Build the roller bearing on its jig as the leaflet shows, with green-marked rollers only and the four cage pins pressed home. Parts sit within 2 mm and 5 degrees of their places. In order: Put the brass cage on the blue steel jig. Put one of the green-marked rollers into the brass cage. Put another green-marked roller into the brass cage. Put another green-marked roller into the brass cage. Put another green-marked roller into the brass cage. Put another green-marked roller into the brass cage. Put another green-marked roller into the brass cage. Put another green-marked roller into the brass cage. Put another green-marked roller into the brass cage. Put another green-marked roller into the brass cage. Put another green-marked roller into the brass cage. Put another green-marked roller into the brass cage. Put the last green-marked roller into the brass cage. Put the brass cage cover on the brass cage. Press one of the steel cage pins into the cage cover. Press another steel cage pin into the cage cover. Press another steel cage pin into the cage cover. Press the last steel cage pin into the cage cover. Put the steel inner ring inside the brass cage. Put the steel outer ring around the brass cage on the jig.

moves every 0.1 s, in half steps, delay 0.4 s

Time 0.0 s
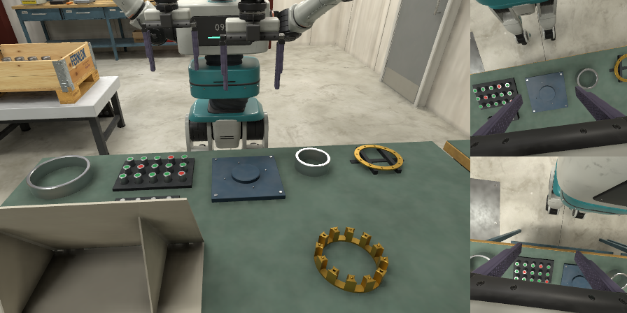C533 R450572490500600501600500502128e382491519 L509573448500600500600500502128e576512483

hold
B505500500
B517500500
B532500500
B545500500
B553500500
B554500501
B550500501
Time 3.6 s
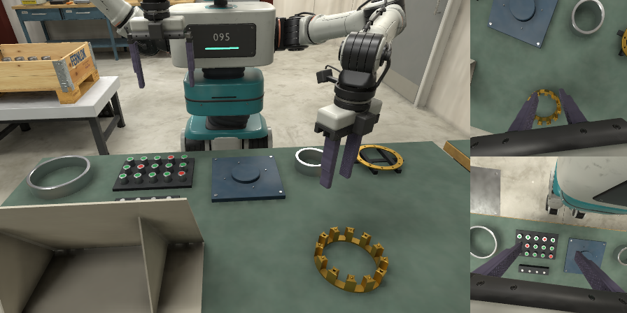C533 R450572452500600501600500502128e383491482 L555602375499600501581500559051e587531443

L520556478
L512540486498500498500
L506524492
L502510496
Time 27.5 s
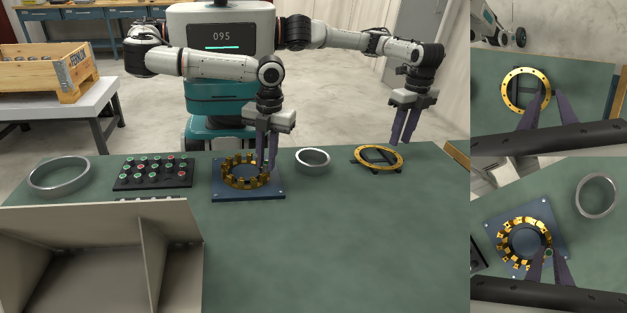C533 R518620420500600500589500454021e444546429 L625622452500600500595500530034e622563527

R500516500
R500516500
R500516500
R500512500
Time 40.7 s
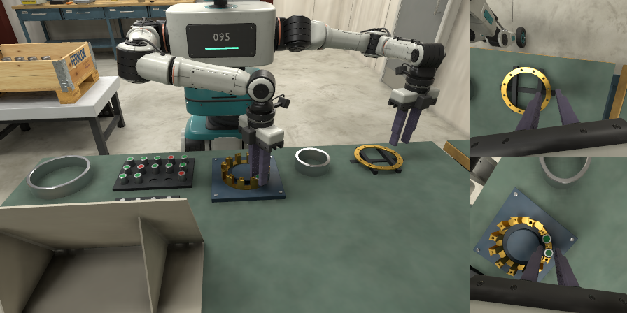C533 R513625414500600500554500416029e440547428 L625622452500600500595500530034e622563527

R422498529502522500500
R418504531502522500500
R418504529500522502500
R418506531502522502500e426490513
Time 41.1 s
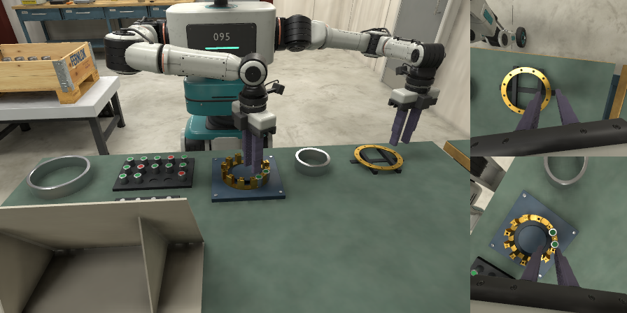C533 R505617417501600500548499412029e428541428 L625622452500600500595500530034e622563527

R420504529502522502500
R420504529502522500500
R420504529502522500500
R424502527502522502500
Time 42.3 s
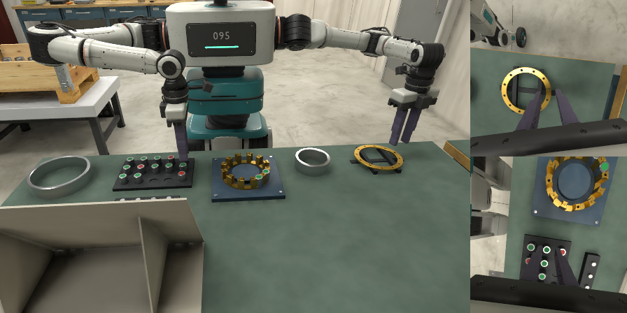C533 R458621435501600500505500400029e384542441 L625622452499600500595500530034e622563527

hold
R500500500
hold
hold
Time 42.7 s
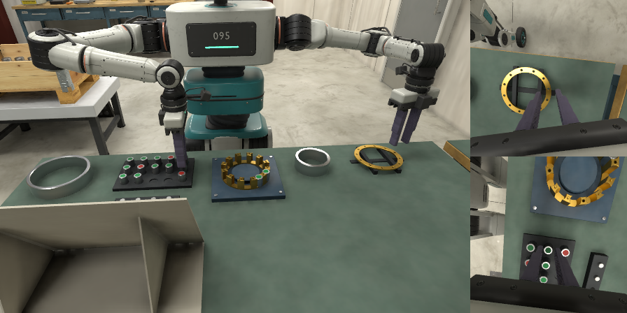C533 R458626435500600500505500400029e384544441 L625622452500600500595500530034e622563527

R500502502
R500506502
R500510502
R500514500e502500500
R500516500 Le500508498
R500512500
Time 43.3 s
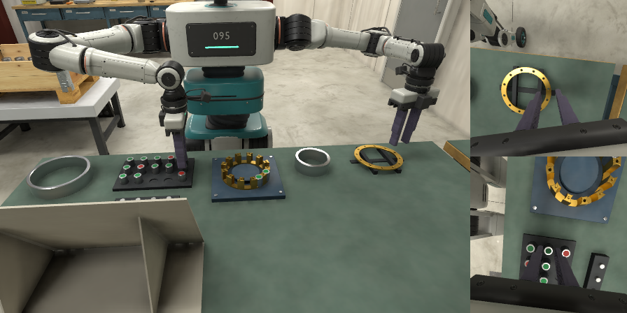C533 R458627435500600500505500400029e384545441 L625622452500600500595500530034e622563527

R498508500
R498508500
hold
hold
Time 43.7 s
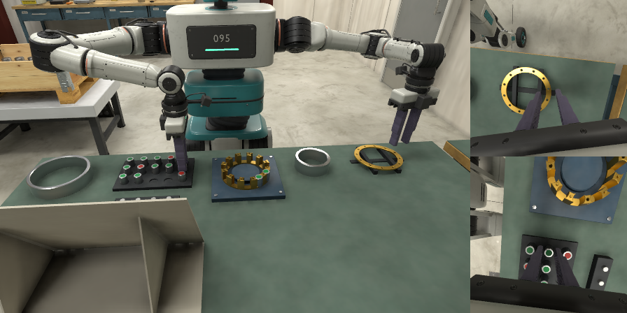C533 R458630435500600500505500400029e385544440 L625621452500600500595500530034e622564526

R500500500500500500471
hold
hold
hold
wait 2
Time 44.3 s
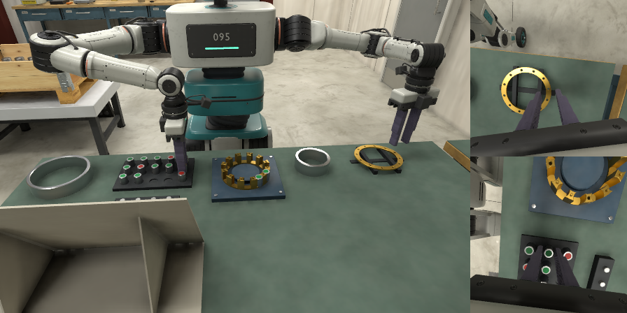C533 R458631435500600500505500400029e385545440 L625622452500600500595500530034e622564527

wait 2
R500492500
R500480500
R500462500
R504446498
R522440488
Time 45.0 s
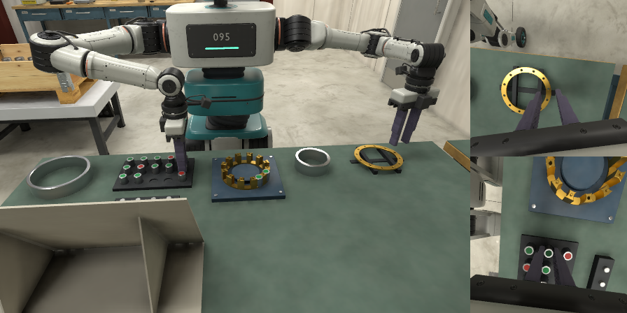C533 R458631435500600500505500400021e385545440 L625622452500600500595500530034e622564527

R542444476
R564466467
R578488463
R582496461
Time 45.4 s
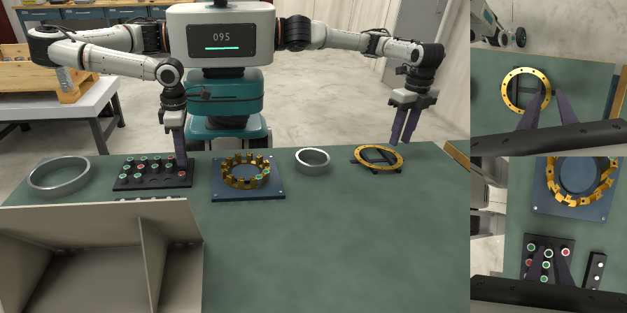C533 R459621435500600500505500400021e386540440 L625622452500600500595500530034e622564527

R582496459
R582496459
R582498459
R580498459
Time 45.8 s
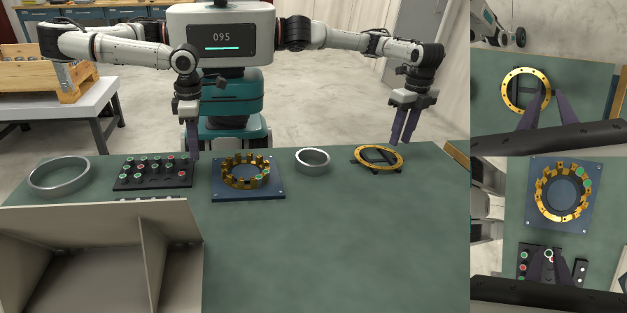C533 R473615427500600501505501400021e402538433 L625622452500600500595500530034e622564527

R576498461
R564500467
R548504475
R528514484
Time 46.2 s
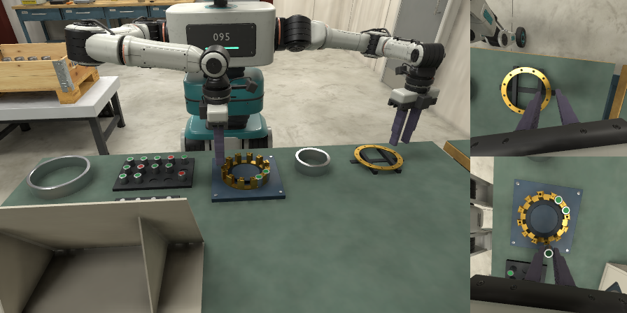C533 R491614418500600501505501400021e420539428 L625622452500600500595500530034e622564527

R512524492
R504526498
R500520500
R500510500
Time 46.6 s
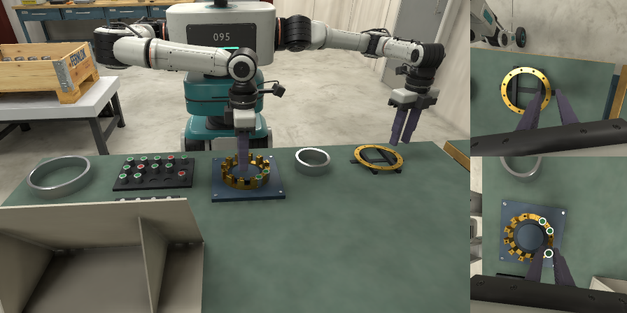C533 R504615412500600501505501400021e432541428 L625622452500600500595500530034e622564527

hold
hold
hold
R500502502
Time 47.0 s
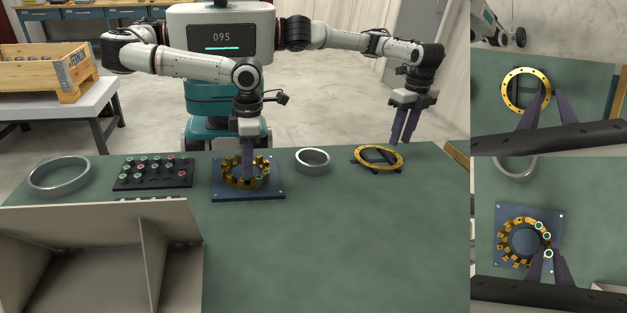C533 R505620411500600500505500400021e432543428 L625622452500600500595500530034e622564527

hold
R500506502
R500508502
R500510502
R500512500
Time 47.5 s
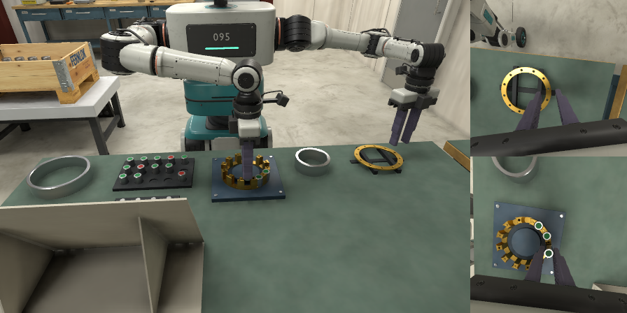C533 R505620412500600500505500400021e432543428 L625622452500600500595500530034e622564527

R500516500
R500518500
R500516500
R500514500
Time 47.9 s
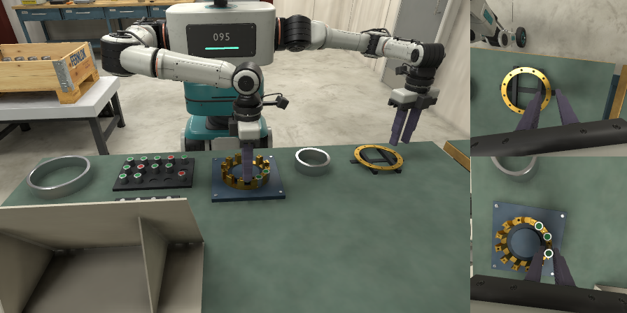C533 R505622412500600500505500400021e432544427 L625622452500600500595500530034e622564527

R500512500
R500510500
hold
R500502500
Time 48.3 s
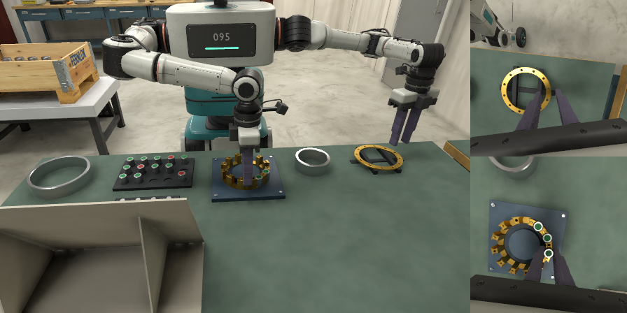C533 R505626412500600500505500400021e433546427 L625622452500600500595500530034e622564527

hold
hold
R500502500500500500514
R500502500500500500508
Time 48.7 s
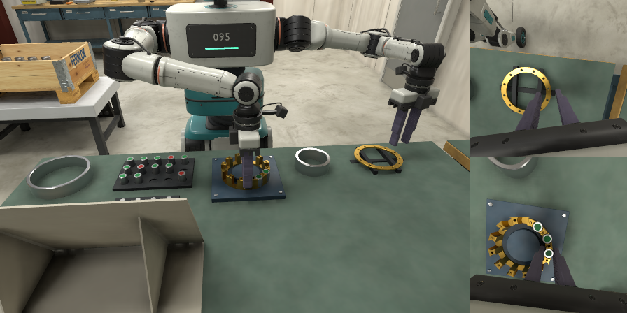C533 R505628412500600500505500400021e433547427 L625622452500600500595500530034e622564527

hold
hold
hold
hold
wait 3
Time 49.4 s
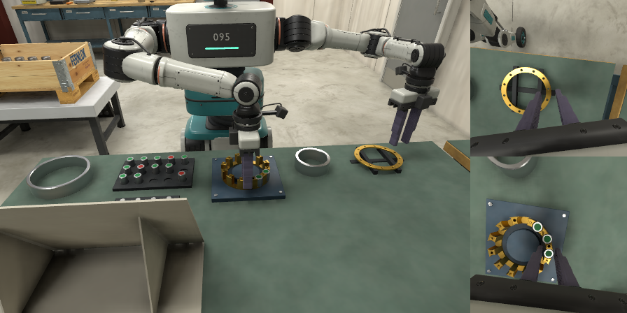C533 R505628412500600500505500400029e433547427 L625622452500600500595500530034e622564527

hold
R500494500
R500486500
R500474500
R498458500
R482452508500504500500
R454462518500512500500e450468501
R430478523500518500500
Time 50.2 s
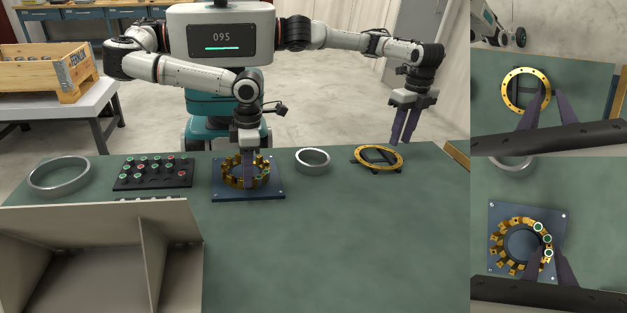C533 R505625412500600500505500400029e433546427 L625622452500600500595500530034e622564527

R420494529502520500500
R418502531502522500500
R418504531502522500500
R418504533502522502500
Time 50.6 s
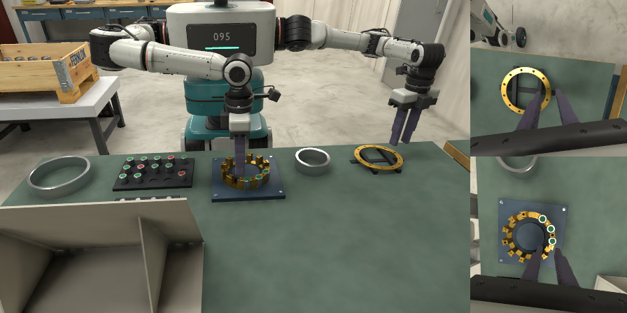C533 R496616415501600499497499400029e422540428 L625622452499600500595500530034e622563527

R416504533502522502500
R416504533500522502500
R416506533500522502500
R418506531502520502500e424496543
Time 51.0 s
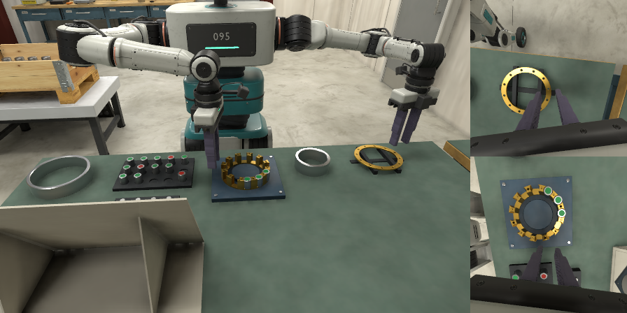C533 R478617422501600500480500402029e404539432 L625622452499600500595500530034e622563527

R422506529502520500500
R434506525502518500500
R450512519502514502500
R468522514500508502500
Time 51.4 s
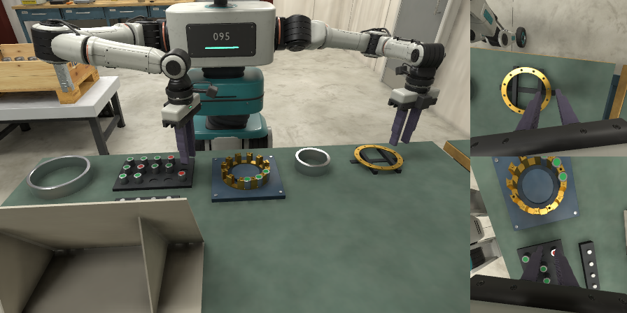C533 R459618430501600499464499407029e386538441 L625622452499600500595500530034e622564527

R486530506
R496530502
R498522500
R498514500
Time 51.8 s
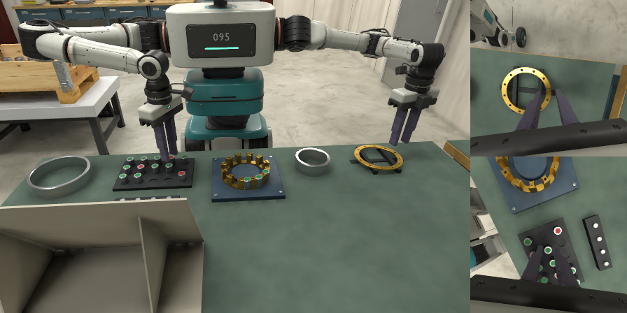C533 R448621434501600499454500411029e375541449 L625622452499600500595500530034e622564527

hold
R500502500
hold
hold
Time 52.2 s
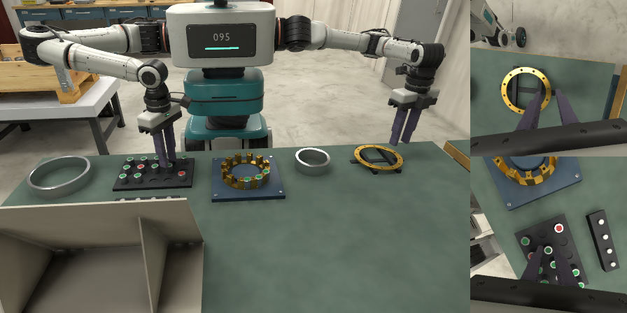C533 R447626435501600499454500411029e375543449 L625622452500600500595500530034e622564527

R502502500
R502506500
R500510500
R500514502
R500516502
R500516500
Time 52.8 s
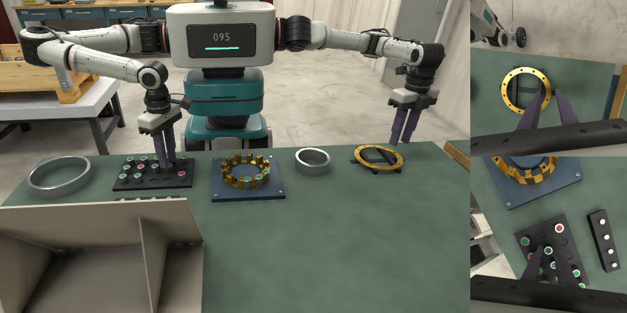C533 R447627435501600499454500411029e375544448 L625622452500600500595500530034e622564527

R500512498
R500506500
hold
hold
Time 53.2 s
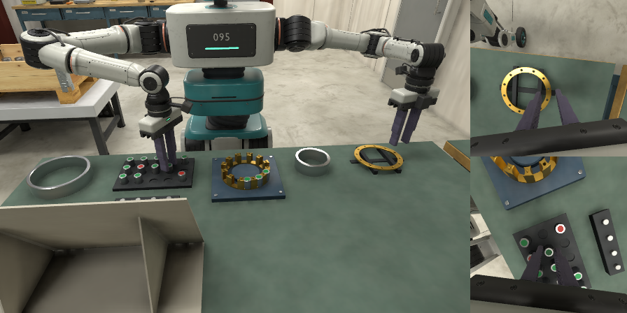C533 R447630435501600499454500411029e375545448 L625622452500600500595500530034e622564527

R500502500500500500471
hold
hold
hold
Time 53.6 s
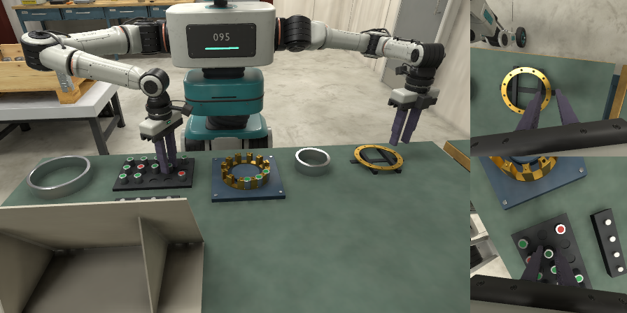C533 R447631435501600499454500411029e375546448 L625622452500600500595500530034e622564527

hold
hold
hold
hold
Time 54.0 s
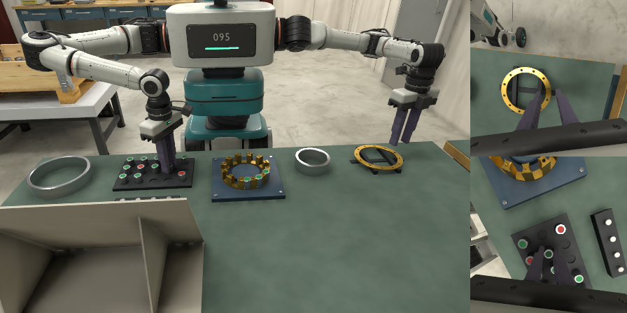C533 R447631435501600499454500411021e375546448 L625622452500600500595500530034e622564527

R500490500
R500478500
R500460500e500474504
R504446498
R524440490
R546444480
R568466471
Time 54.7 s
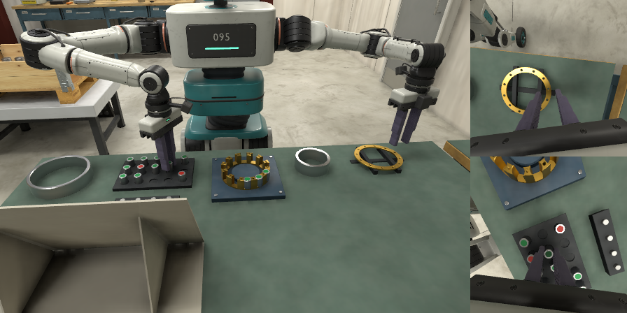C533 R447626435501600499454500411021e375543448 L625622452500600500595500530034e622564527

R582488465
R586496465
R586496463e582492459
R586496463
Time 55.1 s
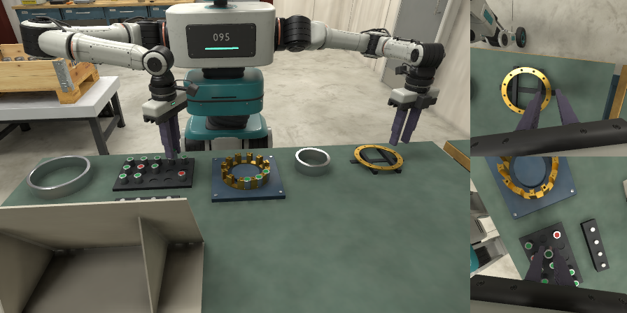C533 R457615431500600499454500411021e383537442 L625622452500600500595500530034e622564527

R584498465
R582498465
R580498465
R566500469
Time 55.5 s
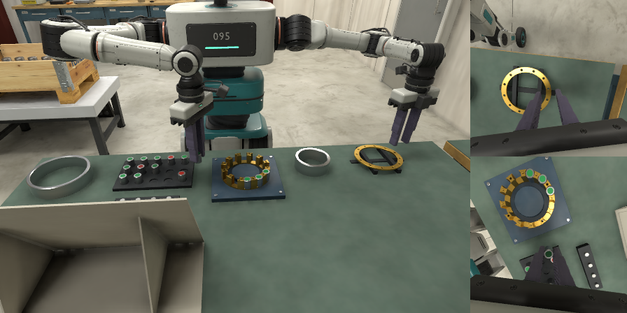C533 R476614422500600500454500411021e403536432 L625622452500600500595500530034e622563527

R550506477
R530516484
R514524492
R504524496
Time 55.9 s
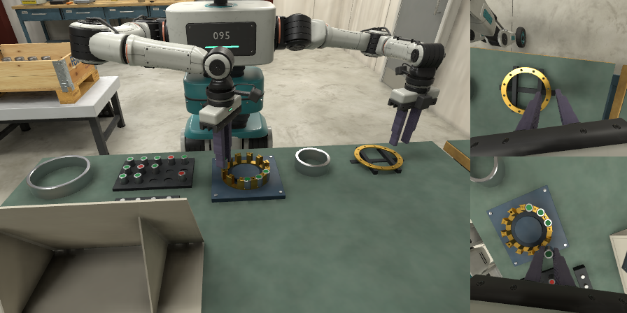C533 R493614415500600500454500411021e420538428 L625622452500600501595500530034e622563527

R500520500
hold
R500502500
R500500500
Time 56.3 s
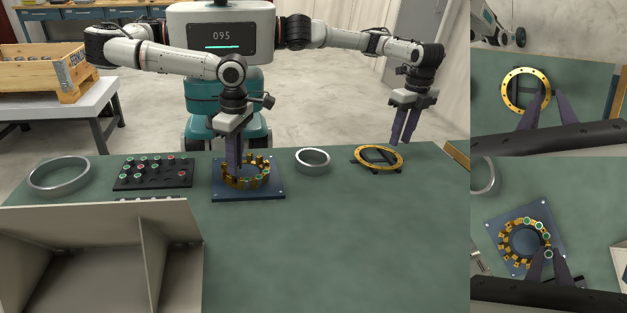C533 R497619413500600500454500411021e424540428 L625622452500600500595500530034e622563527

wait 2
R500500502
R500502504
R500506502
R500508500
R500510500
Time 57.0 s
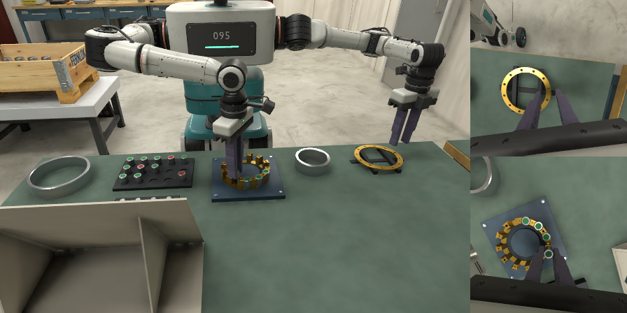C533 R497620413501600499454500411021e424541428 L625622452500600500595500530034e622563527

R500512500
R500516500
R500518500
R500516500
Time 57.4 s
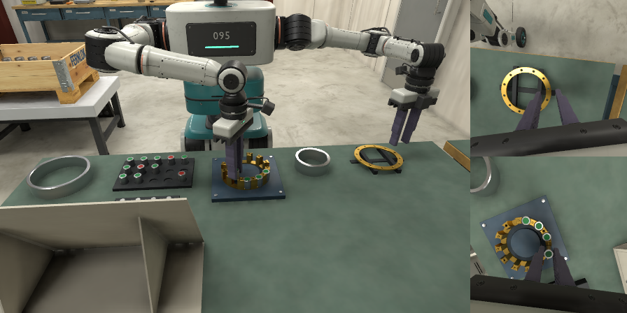C533 R497622413501600499454500411021e424542428 L625622452500600500595500530034e622563527

R500514500
R500512500
R500510500
R500506500
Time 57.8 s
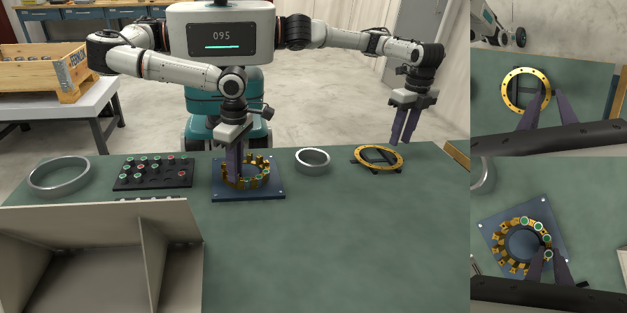C533 R497625413501600500454500411021e425544427 L625622452500600500595500530034e622563527

hold
R500500500
hold
hold
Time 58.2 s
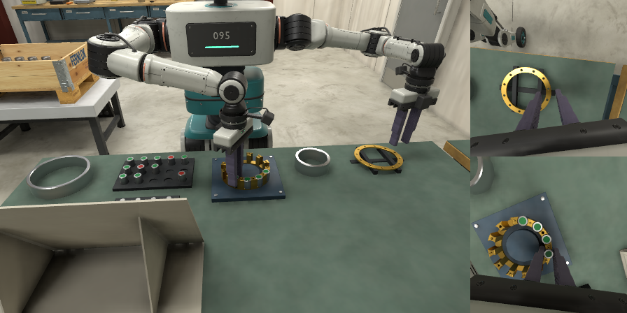C533 R497628413501600499454500411021e425545427 L625622452500600500595500530034e622563527

R500502500500500500515
R500502500500500500508
hold
hold
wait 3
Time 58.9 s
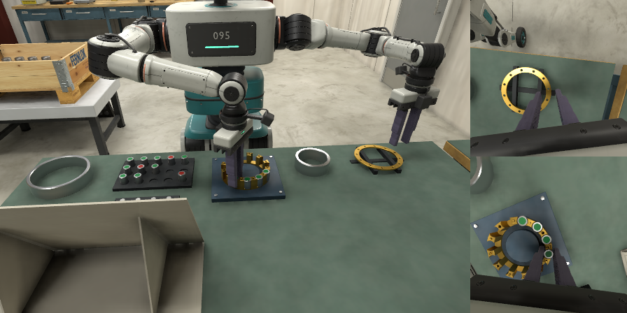C533 R497628413501600499454500411036e425545427 L625622452500600500595500530034e622563527

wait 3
R500494500
R500486500
R500474502
R498458502
R484452512500506500500
R464462530502514500500
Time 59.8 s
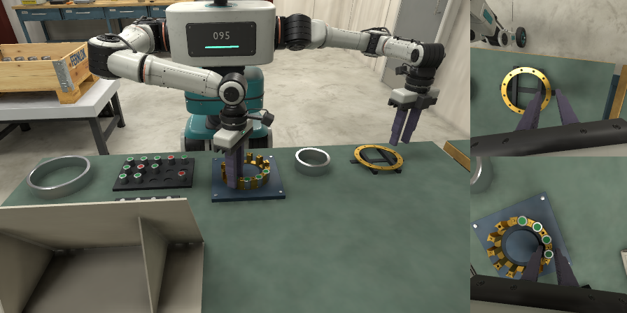C533 R497627413501600499454500411029e425545427 L625622452500600500595500530034e622563527

R446478543502520500500e444474509
R435496551500524500500
R431504557500526502500
R429504557502526502500
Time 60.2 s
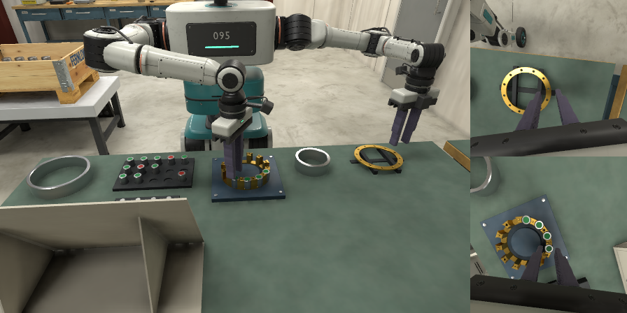C533 R494618417501600500450500413029e419540428 L625622452499600500595500530034e622563527

R429504555502526500500
R429506555502526500500
R431506553502526502500
R433506551502524502500
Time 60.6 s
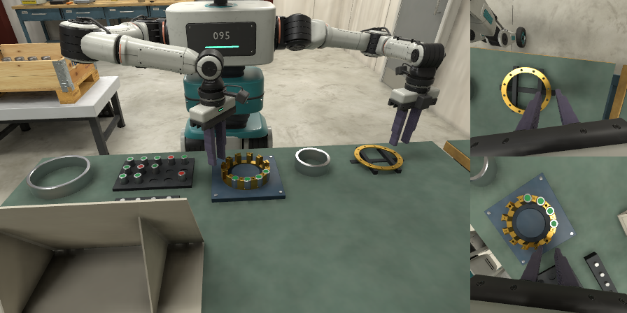C533 R481617427501600499436500423029e404536432 L625622452499600500595500530034e622563527

R444510545502522502500
R458514534500516502500
R476520522500510502500
R490528510e494508504
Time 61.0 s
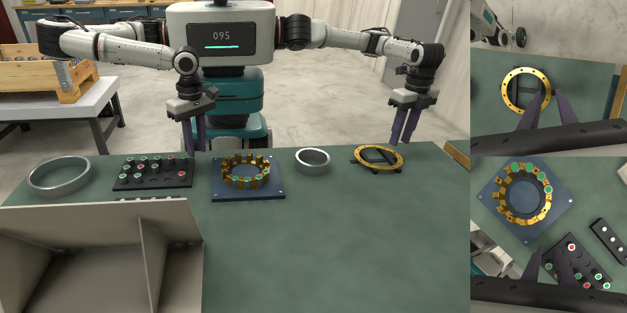C533 R466618439501600499422500437029e389537438 L625622452499600500595500530034e622563527

R496528502502500500500 Le500506498
R498522500
R500516500
hold
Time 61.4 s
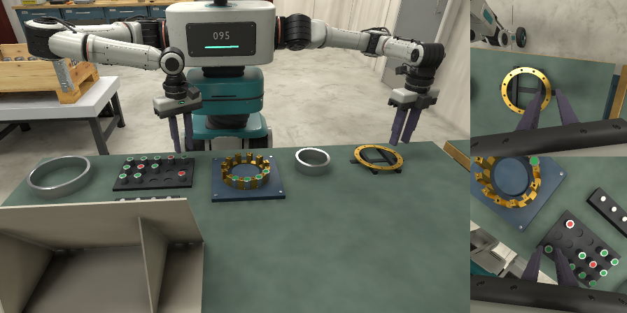C533 R458622446500600499416500446029e384538442 L625622452500600500595500530034e622564527

hold
hold
R500502498
R502504498
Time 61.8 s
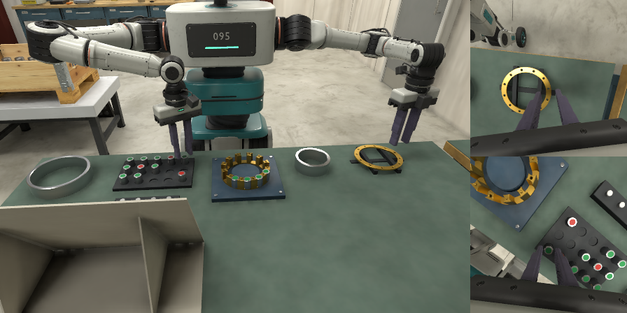C533 R457627446500600500416500446029e385540441 L625622452500600500595500530034e622564527

R502510498
R500514500
R500514500
R500512500
R500508500
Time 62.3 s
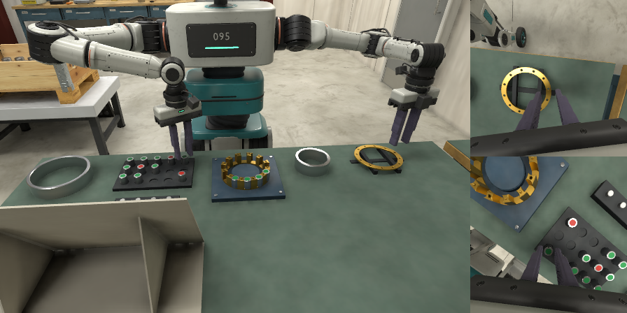C533 R458627446500600500416500446029e385540441 L625622452500600500595500530034e622564527

R500504500
R500502500
hold
hold
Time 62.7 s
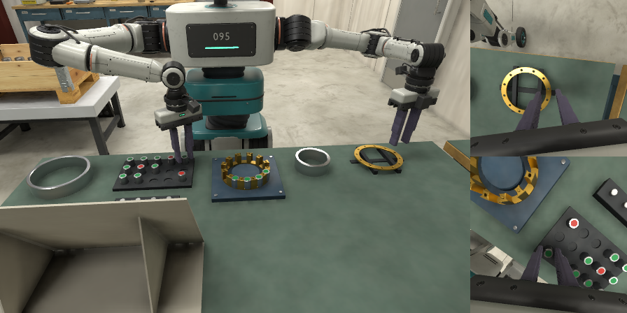C533 R457630446500600500416500446029e385542440 L625622452500600500595500530034e622564527

R500500500500500500471
hold
hold
hold
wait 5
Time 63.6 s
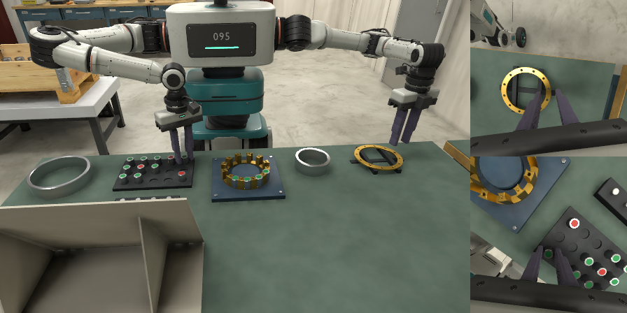C533 R457631446500600500416500446029e385542440 L625622452500600500595500530034e622564527

hold
R500490500
R500480500
R500460500
R504444498
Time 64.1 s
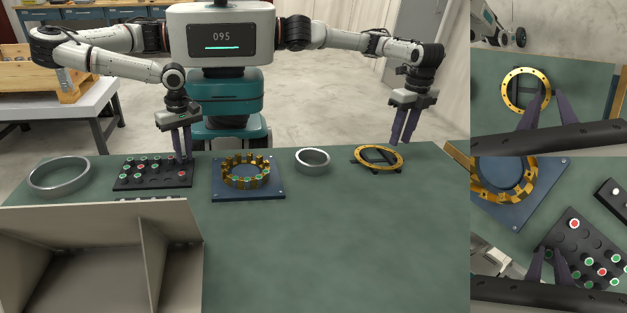C533 R457631446500600500416500446021e385542440 L625622452500600500595500530034e622564527

R520440484
R538446468
R556466457
R569486447
